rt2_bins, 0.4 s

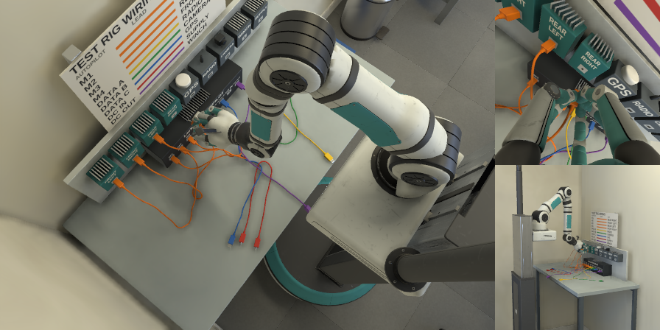R 562 143 1048, 82 12 -56, -4 -96 -26, 6, tips 0 -10 142, 6 -2 140, 6 8 141, -3 14 144, -11 -11 143. Base. Camera 192 420 2126, 16 -24 -96, -79 -61 2

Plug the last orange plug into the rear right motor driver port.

0 150 140 122 127 132 101 243 128 128 128 128 128 128 128 128 128 128 128 128 128 128 128 128 128 128
